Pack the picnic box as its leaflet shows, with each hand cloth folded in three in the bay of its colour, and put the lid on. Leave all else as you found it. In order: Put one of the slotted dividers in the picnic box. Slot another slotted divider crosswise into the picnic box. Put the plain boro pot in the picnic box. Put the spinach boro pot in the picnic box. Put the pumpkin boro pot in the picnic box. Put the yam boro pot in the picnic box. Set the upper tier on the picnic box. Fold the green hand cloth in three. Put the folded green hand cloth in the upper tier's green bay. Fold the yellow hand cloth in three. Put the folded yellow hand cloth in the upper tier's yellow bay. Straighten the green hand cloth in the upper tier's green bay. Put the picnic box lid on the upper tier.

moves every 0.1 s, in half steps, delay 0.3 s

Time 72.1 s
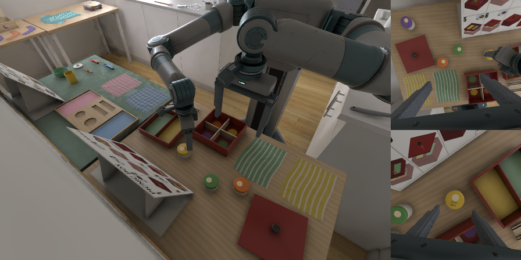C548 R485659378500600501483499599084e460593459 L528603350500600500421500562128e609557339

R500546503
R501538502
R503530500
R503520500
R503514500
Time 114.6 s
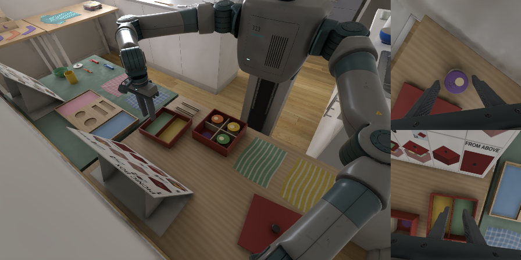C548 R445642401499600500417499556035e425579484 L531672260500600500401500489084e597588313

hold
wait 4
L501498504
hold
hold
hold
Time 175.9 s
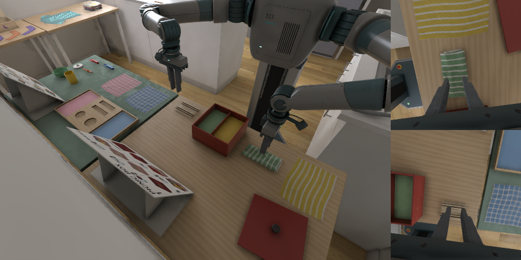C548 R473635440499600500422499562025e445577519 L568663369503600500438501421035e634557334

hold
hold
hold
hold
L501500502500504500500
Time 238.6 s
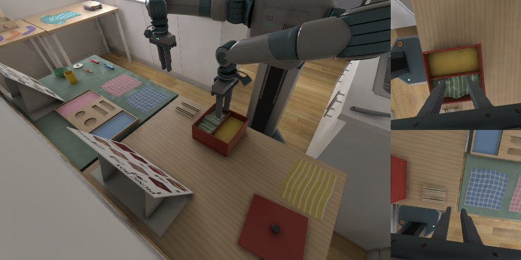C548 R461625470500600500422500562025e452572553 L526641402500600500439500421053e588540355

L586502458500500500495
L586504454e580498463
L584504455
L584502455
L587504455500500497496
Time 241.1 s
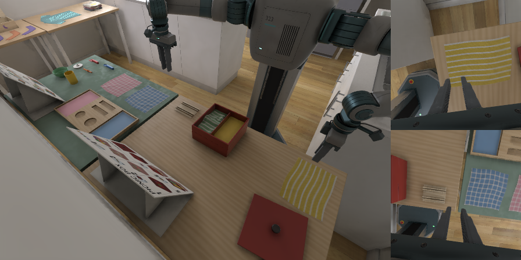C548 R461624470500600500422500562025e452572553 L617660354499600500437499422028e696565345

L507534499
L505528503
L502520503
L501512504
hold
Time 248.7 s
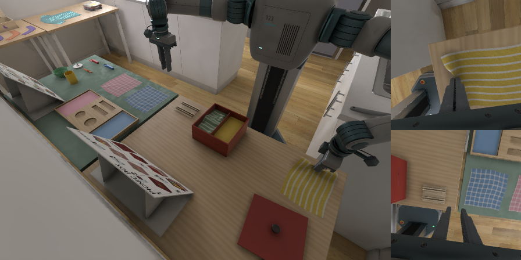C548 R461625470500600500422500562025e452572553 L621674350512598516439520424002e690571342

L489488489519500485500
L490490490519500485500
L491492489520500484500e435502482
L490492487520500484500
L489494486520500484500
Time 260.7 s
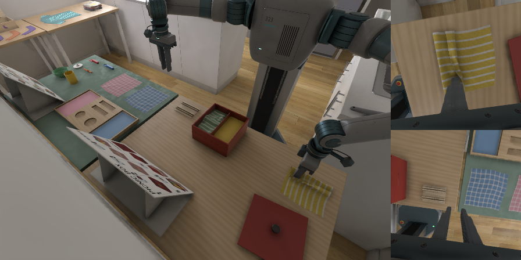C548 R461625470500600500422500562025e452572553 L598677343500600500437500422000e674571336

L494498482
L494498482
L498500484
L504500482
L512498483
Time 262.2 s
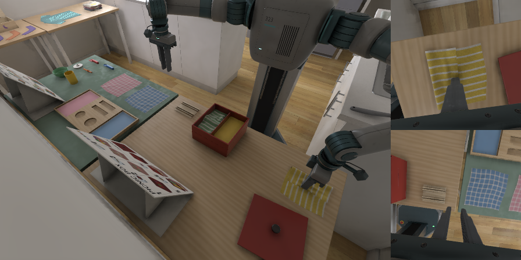C548 R461625470500600500422500562025e452572553 L602677332500600500437500422000e678571337

L522500486
L522496486
L520496487
L520496487
L520498487
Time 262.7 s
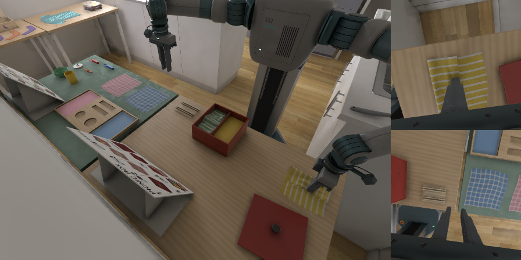C548 R461625470500600500422500562025e452573552 L607678329500600500437500422000e681571338

L520498487
L516498488
L511498491
L506498495
hold
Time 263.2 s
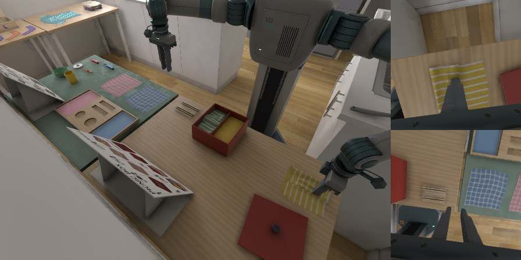C548 R461625470500600500422500562025e452573552 L611677325500600500437500422000e685571340

hold
hold
L498496501500500500514
L494492502502500499509
L488486504503500498500
L483482508503500498500e474488490
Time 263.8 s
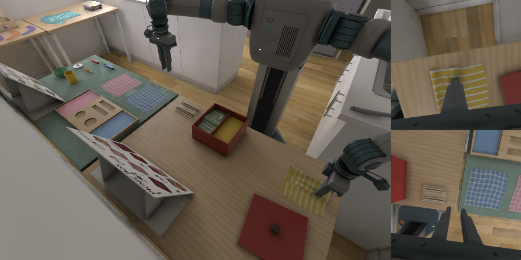C548 R461625470500600500422500562025e452573552 L612677324500600500437500422000e686571340

Re499496498 L479484512503500498506
L477490513502500499512e471488489
L477498513
L474496513500500500506
L475502514
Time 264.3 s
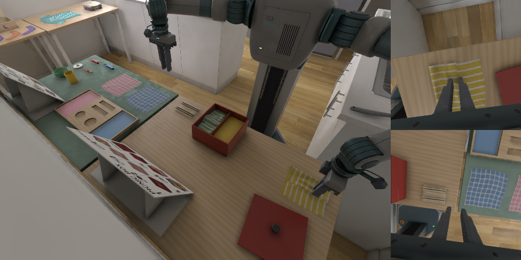C548 R461625470500600500422500562025e452572553 L608675326501600502437502422020e683569339

L476504511
L482512509
L490516503
L497516502
hold
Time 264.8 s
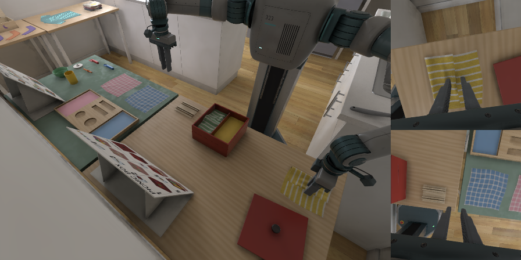C548 R461625470500600500422500562025e452572553 L603675328502600502437503422026e677569337

L501504502
L501500502
hold
hold
L501500502
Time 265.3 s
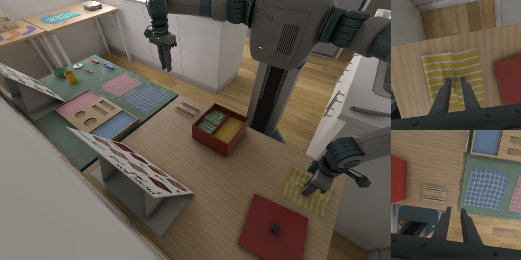C548 R461625470500600500422500562025e452572553 L602678328502600502437503422026e675570336

hold
L501502502
L501504502
L501504502
L501504502
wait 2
L503504500500500500504
L504504502
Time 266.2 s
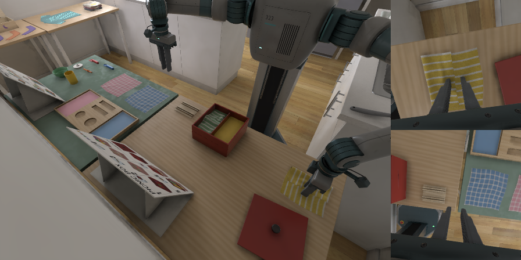C548 R461625470500600500422500562025e452572553 L602679328502600502437502422026e675571336

L505502503500500500504
L507502505
L508502507502500499503
hold
L506504508502500499503
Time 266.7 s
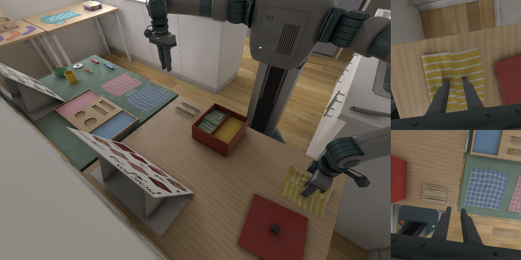C548 R461625470500600500422500562025e452572553 L602679329501600501437502422034e676571336

L506502508
hold
hold
hold
L503494500500500500500
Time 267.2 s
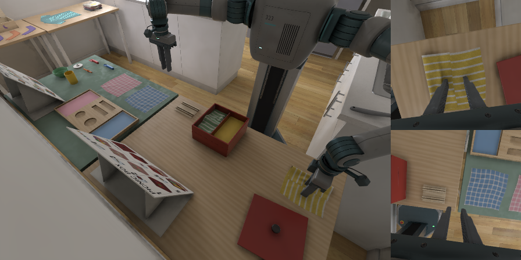C548 R461625470500600500422500562025e452572553 L602679329501600502437502422040e676571337

L504490499498502501497
L501482494497502502496
L495478491
L488478484
L484486480498500501500
L482492474
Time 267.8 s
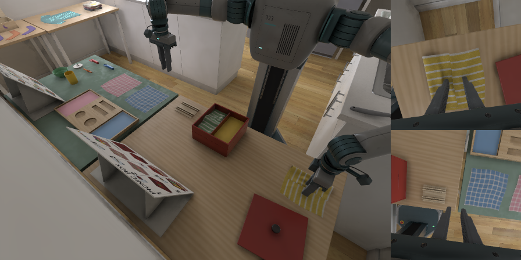C548 R461625470500600500422500562025e452572553 L603677329501600500437501423036e678571337

L481498472500500500495
L481498472
L480498475
L482500476
L482504481
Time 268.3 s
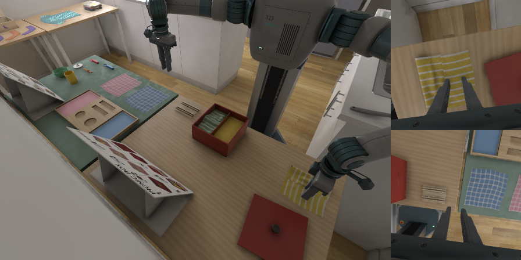C548 R461625470500600500422500562025e452572553 L599675324500600500437500423031e675570336

L488512484
L494518489498500501503
L498518494
L500512497498500501494
hold
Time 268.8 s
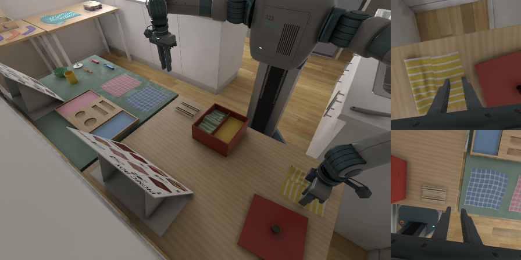C548 R461625470500600500422500562025e452572553 L595676319500600500437501423032e670571335

hold
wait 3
L501500502
L501502502
L501504502
L501506502
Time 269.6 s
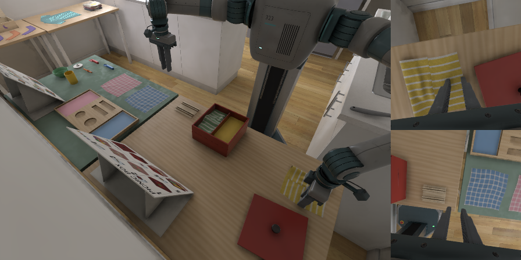C548 R461625470500600500422500562025e452572553 L594678318500600500437500423028e669572335

L501506502
hold
hold
hold
L504506502500500500497
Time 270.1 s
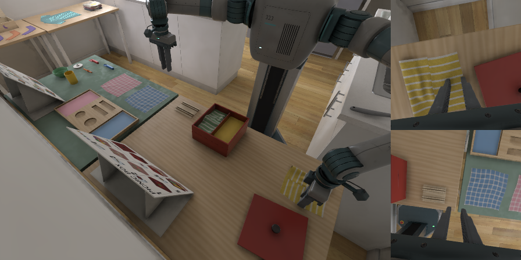C548 R461625470500600500422500562025e452572553 L594679318500600499437499423028e669572335

hold
hold
L504504502
hold
hold
hold
hold
L502506503
hold
hold
hold
L504504502
hold
hold
L504506502
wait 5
L504504502
hold
hold
L504506502
hold
hold
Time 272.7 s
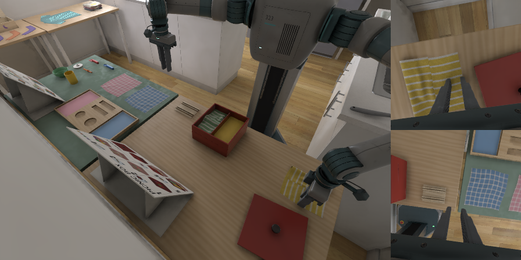C548 R461625470500600500422500562025e452572553 L594679318500600499437499423025e669572335

hold
hold
hold
hold
L504504502
hold
hold
L504506502
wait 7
L504504502
hold
hold
L504506502
hold
hold
hold
hold
L504504502502500499497
hold
L502506503500500500497
hold
L504506502500500500497
hold
L504504502502500499497
hold
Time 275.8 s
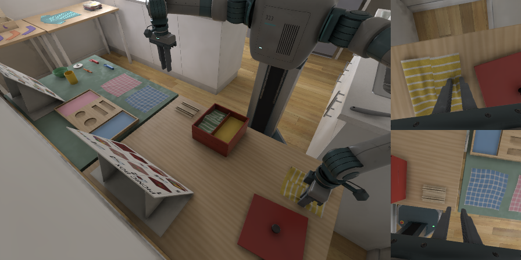C548 R461625470500600500422500562025e452572553 L594679318500600499437499423019e669572335

L504506502500500500497
hold
hold
hold
L504504502502500499497
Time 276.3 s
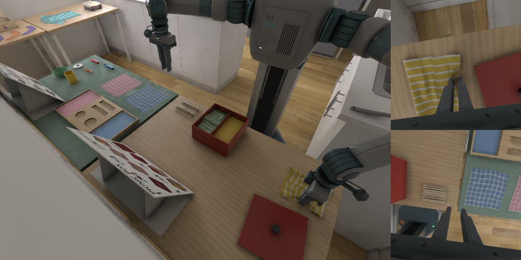C548 R461625470500600500422500562025e452572553 L594679318500600500437500423010e669572335

L504506502502500499507
hold
hold
L501504502500500500497
hold
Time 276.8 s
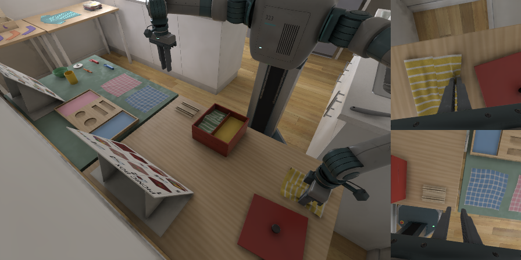C548 R461625470500600500422500562025e452572553 L594679318500600500437500423007e669573335

L503506500500500500505
hold
L504504502500500500497
hold
hold
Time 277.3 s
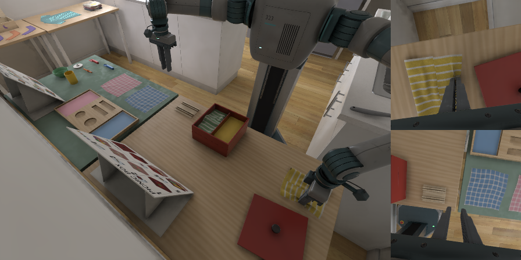C548 R461625470500600500422500562025e452572553 L594679318500600500437500423003e669573335

L503506500
hold
L503504500502500499504
hold
hold
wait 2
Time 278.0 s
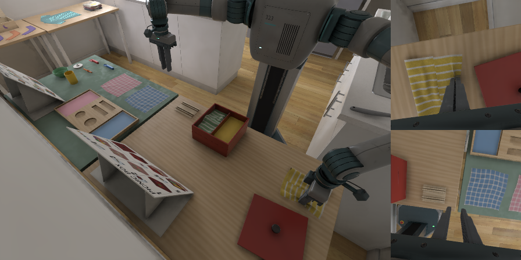C548 R461625470500600500422500562025e452572553 L594679318500600500437500423002e669573335

hold
L504498502497500502500
L505494503495500504500
L507484505491500507500
L508472507486500511500
L511466511483500514500
L514466515480500516500
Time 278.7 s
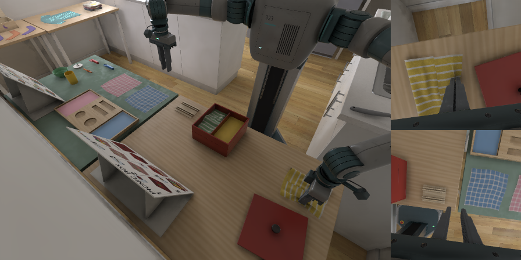C548 R461625470500600500422500562025e452572553 L595678318499600498437498423002e670572335

L518472519480500516500
L517478522480500516500
L516482523478500517500
L516486523479500519500
L518488524479500519500
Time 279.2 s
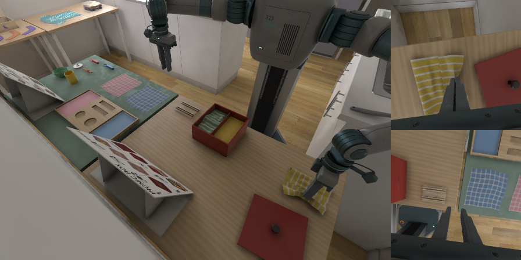C548 R461625470500600500422500562025e452572553 L597672321488598484438480424002e682571338

L518492524481500518500
L518496524478502517500
L517502522480502516500
L511502514486500511500
hold
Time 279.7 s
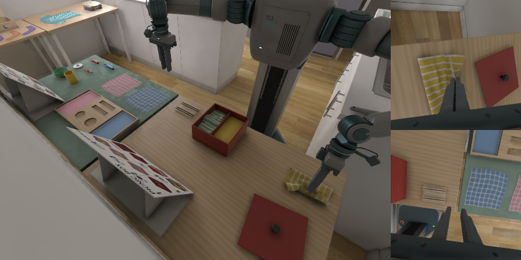C548 R461625470500600500422500562025e452572553 L601669326475592469442460429002e695574344

L501500502
hold
hold
hold
hold
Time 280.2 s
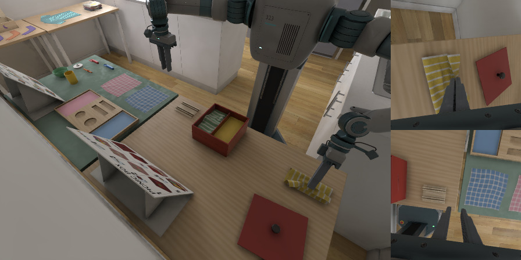C548 R461625470500600500422500562025e452572553 L603670328470587462445451433002e701577347

hold
Re499510496 L507502509492500506500e519518511
L512506516484500512500
L520510522481500515500
L520508525484502515500
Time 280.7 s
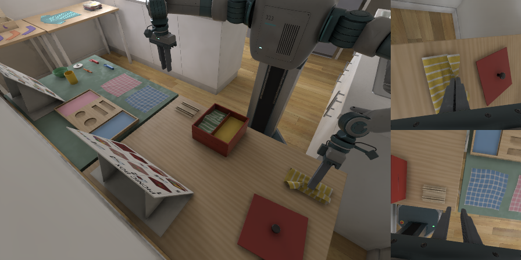C548 R461625470500600500422500562025e452572553 L603670328470587462445451433002e701577347

L514510525489502511500e528528523
L503508520495502509500e526538523
L501506514497500505500e523544523
L506504508495500504500e524542524
L512500503e524536527
